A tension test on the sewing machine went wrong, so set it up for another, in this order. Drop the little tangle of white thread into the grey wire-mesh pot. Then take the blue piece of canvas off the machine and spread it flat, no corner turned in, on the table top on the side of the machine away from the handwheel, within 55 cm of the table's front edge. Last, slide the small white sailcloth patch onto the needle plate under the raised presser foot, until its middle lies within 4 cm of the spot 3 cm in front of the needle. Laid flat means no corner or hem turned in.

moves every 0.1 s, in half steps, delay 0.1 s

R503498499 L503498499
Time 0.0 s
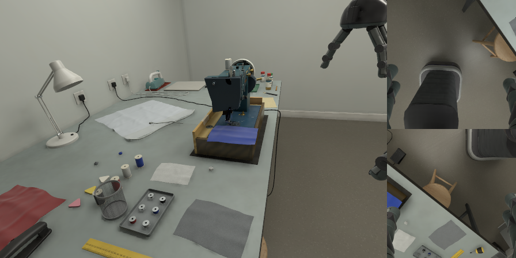C526 R600534385500600499539499408126t500425646i512574647m488574647e676512428 L564547286499600499462500593126t500575645i512426647m488426647e628522221

hold
hold
R504496498 L504496498
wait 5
R499500502500502500500
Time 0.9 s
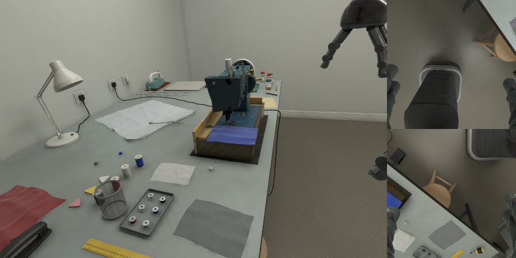C526 R600534385500600499539499408126t500425646i512574647m488574647e676512428 L564546286499600499462500593126t500575645i512426647m488426647e628522221

R482514509500508500500t500506500i500494500m500494500e468510519
R459534518500518500500t500512500i500489500m500489500e438526540
R439554526500526500500t500511500i500489500m500489500e433528541
R428566528502532501500t500509499i500490499m500490499e450510519
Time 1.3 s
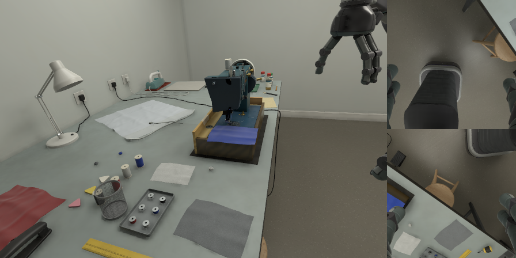C526 R592541389501600499528499404110t500436646i512563647m488563647e668516434 L564546286499600499462500593126t500575645i512426647m488426647e628522221

R422572529502536501500t500507500i500489500m500489500
R416574530501538503500t500506500i500489500m500489500
R417574533501536503500t500506500i500488500m500488500
R420574535502536501500t500506499i500489497m500489497
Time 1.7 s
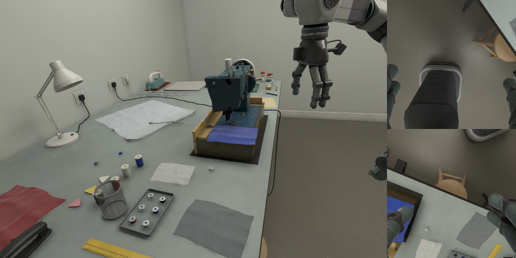C526 R574558395500600499501499400089t500444646i512550647m488550647e659515434 L564546286499600499462500593126t500575645i512426647m488426647e628522221

R420578535499536502500t500507499i500489492m500489492
R422578536501536503500t500508500i500487486m500487486
R419578537501538503500t500509497i500488487m500488487
R416578534501538503500t500509494i500489492m500489492
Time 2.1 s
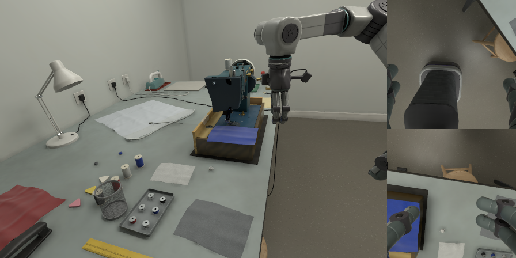C526 R557575403501600499475499403062t500454645i512533634m488533634e646514434 L564546286499600499462500593126t500575645i512426647m488426647e628522221

R414578533501536503500t500509490i500497497m500497497e412522505
R413580535501536503500t500512487i500497499m500497499e408532503
R416578534501536503500t500511490i500498499m500498499e411536499
R416580534502536501500t500508495i500498500m500498500e410532489
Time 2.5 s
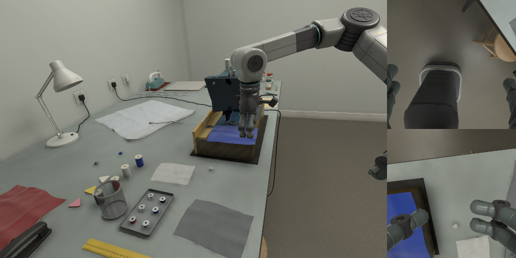C526 R539593410501600499450500413042t500468631i512528631m488528631e628520435 L564547286499600499462500593126t500575645i512426647m488426647e628522221

R416574534501534503500t500500503i500498499m500498499e411532485
R414572533501534503500t500503503i500492498m500492498
R418572531501530503500t500498499i500499500m500499500
R425572531501526503500t500500497
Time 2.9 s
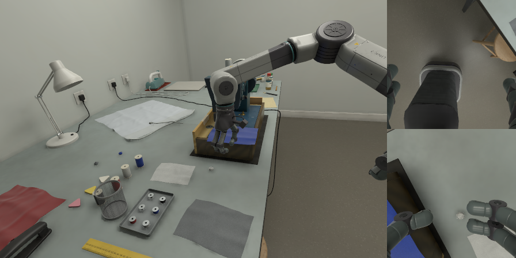C526 R521609417501600500431500428034t500471632i512523629m488523629e611527431 L564546286499600499462500593126t500575645i512426647m488426647e628522221

R436562526501520503500t500502497
R452546520501514503500t500503499
R470524511499508504500
R491504503
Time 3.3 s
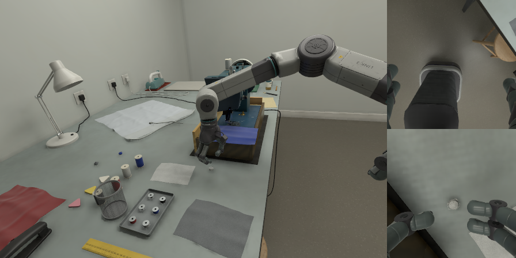C526 R510620422501600500423500436035t500473629i512525630m488525630e600534427 L564547286499600499462500593126t500575645i512426647m488426647e628522221

hold
hold
Ri500501500
hold
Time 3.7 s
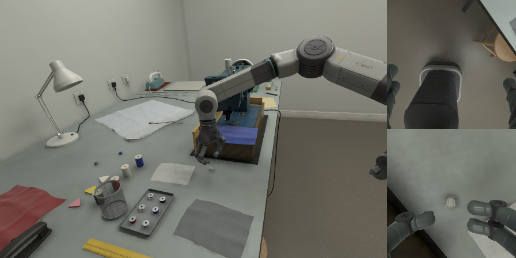C526 R509620422499600499423499436035t500473629i512525630m488525630e600534427 L564546286499600499462500593126t500575645i512426647m488426647e628522221

hold
R507492497
R507490497
Rm500501500
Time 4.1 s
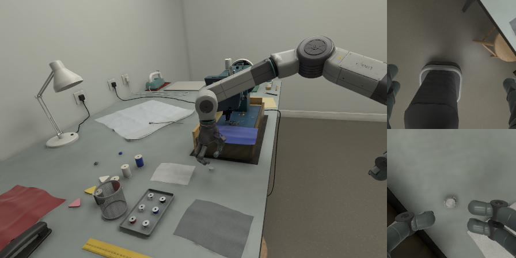C526 R510620422499600499423499436035t500473629i512526630m488525630e600534428 L564546286499600499462500593126t500575645i512426647m488426647e628522221

hold
hold
R502518504
R501538506
R501548506
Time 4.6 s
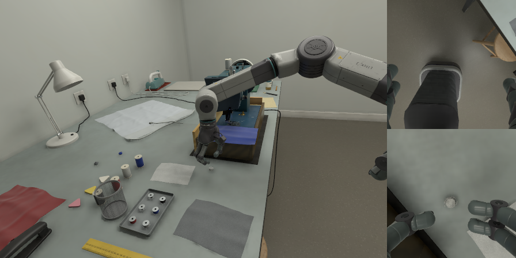C526 R510623423499600499423499436036t500473629i512526630m488526630e599536427 L564546286499600499462500593126t500575645i512426647m488426647e628522221

R501542503
R504534501502502501500
R506522499
R507510497
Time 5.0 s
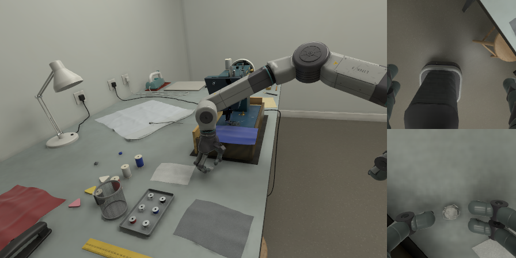C526 R509632423500600500423500437036t500473629i512526630m488526630e597538427 L564547286499600499462500593126t500575645i512426647m488426647e628522221

hold
hold
R503494499
Rt500503500i500498500m500498500
Rt500508500i500492500m500492500
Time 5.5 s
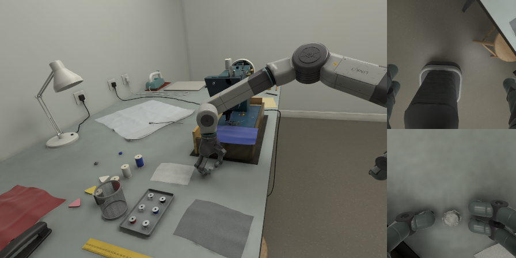C526 R509633423499600500423499437035t500474629i512526630m488526630e597539427 L564546286499600499462500593126t500575645i512426647m488426647e628522221

Rt500512500i500488500m500488500
Ri500488500m500488500
Rt500507500i500495500m500495500
Rt500505500i500495500m500495500
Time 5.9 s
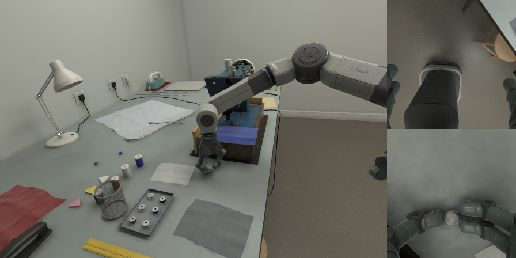C526 R509633423499600500423499437011t500485630i512514630m488514630e597539427 L564546286499600499462500593126t500575645i512426647m488426647e628522221

Rt500496499i500498499m500498499
Rt500499498i500495499m500495499
Rt500503497i500493498m500493498
Ri500494498m500494498
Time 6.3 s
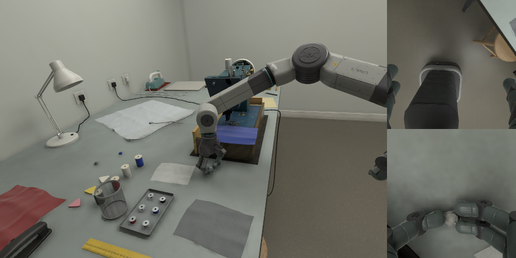C526 R509633423499600500423499437006t500486628i512509629m488509629e597539427 L564546286499600499462500593126t500575645i512426647m488426647e628522221

Rt500504498i500495498m500495498
Rt500503499i500497499m500496499
Rt500502500i500498500
Rt500501501i500499501m500499501
Rt500500501
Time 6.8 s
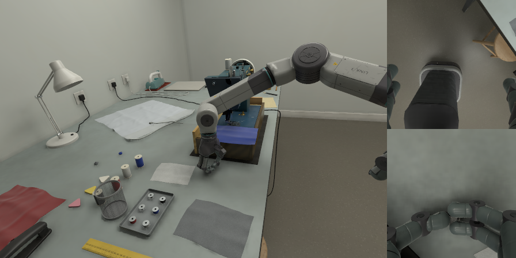C526 R509633423499600500423499437000t500489628i512504629m488505629e597539427 L564546286499600499462500593126t500575645i512426647m488426647e628522221

Rt500500501i500500501
R504492501i500500501
R504480501t500500501m500499500
R504464498i500500501
R502448497m500499501
R502438497
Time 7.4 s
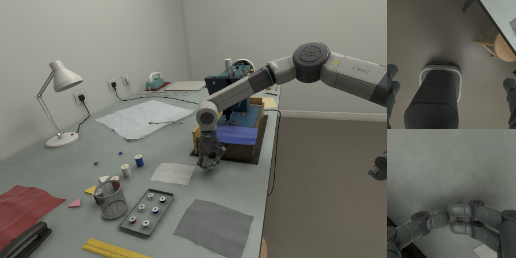C526 R509629423499600500423499437000t500489629i512504630m488505630e599536427 L564546286499600499462500593126t500575645i512426647m488426647e628522221

R503438499
R506446499
R507466500
hold
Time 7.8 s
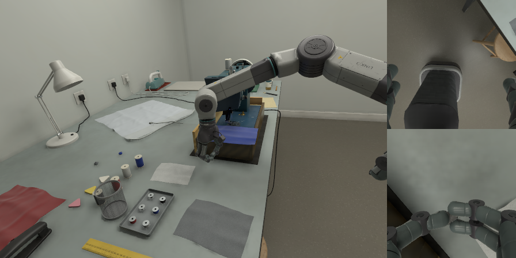C526 R509618423499600500423499437000t500489629i512504630m488505631e601533427 L564546286499600499462500593126t500575645i512426647m488426647e628522221

hold
hold
R479484488500494510500
R457470475502486521500
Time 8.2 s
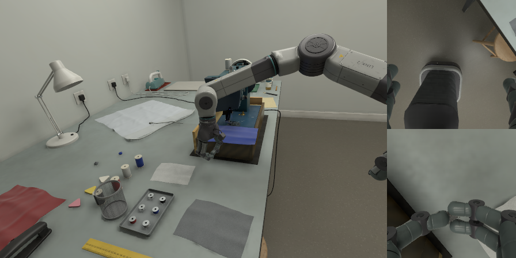C526 R509617423499600500423499437000t500489629i512504630m488505631e600532427 L564547286500600499462500593126t500575645i512426647m488426647e628522221

R432460461504480529500
R416456452506476538500
R410452451508476542500e475502480
R407448451509476543500e475498476
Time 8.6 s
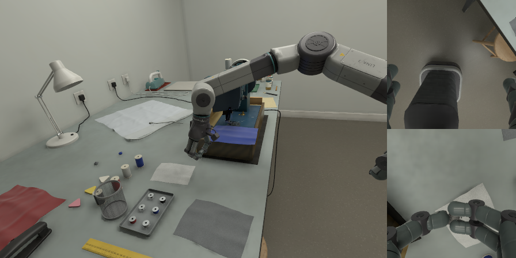C526 R493610415476597501435485425000t500489629i512504630m488505631e597530423 L564546286499600499462500593126t500575645i512426647m488426647e628522221

R405450452512476542500e468498469
R407454451513476541500
R404464449515476542500
R402474452517480543500
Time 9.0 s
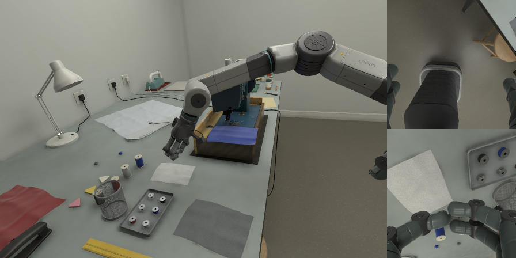C526 R471600405449586503455476414000t500489629i512504630m488505631e591530417 L564546286499600499462500593126t500575645i512426647m488426647e628522221

R405484452516482540500
R407488448516482537500
R409494445518484537500
R410500443519486535500
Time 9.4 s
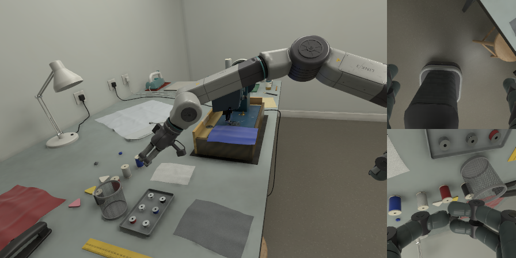C526 R450598394427569504474477406000t500489629i512504630m488505631e581533405 L564547286499600499462500593126t500575645i512426647m488426647e628522221

R412502444519488535500
R416504449518488534500
R427504457516490530500
R445504470513494523500
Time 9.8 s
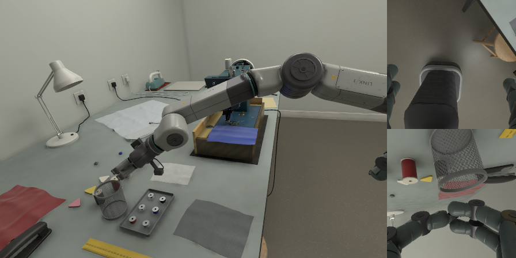C526 R430599383413550504487485402000t500489629i512504630m488505631e571546391 L564547286499600499462500593126t500575645i512426647m488426647e628522221

R472498484
R495494494503500507500
hold
hold
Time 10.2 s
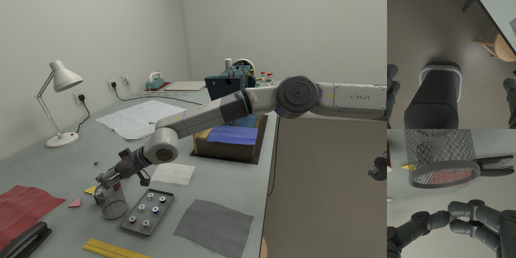C526 R424599381410542505490489401000t500489629i512504630m488505631e569551387 L564546286499600499462500593126t500575645i512426647m488426647e628522221

hold
hold
R509496497
R512496496
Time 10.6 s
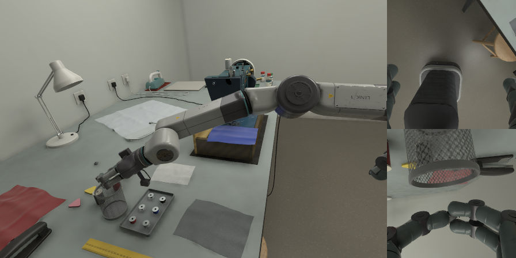C526 R424600381409542505490489401000t500489629i512504630m488505631e569551387 L564547286499600499462500593126t500575645i512426647m488426647e628522221

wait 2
R508494498
hold
Rt500498502i500502502m500501501
Rt500488510i500514511m500514511
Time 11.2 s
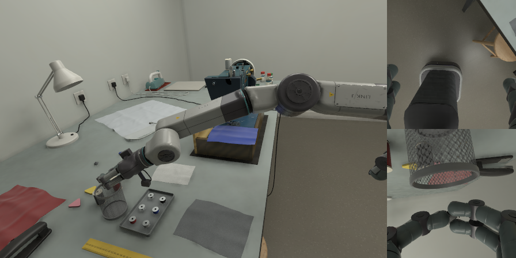C526 R424600381409542505490489401000t500489629i512504630m488505631e569550387 L564546286499600499462500593126t500575645i512426647m488426647e628522221

Rt500466518i500539519m500539518
Rt500446514i500554515m500554515
Rt500454506i500547506m500549505
Rt500469498i500530498m500530498
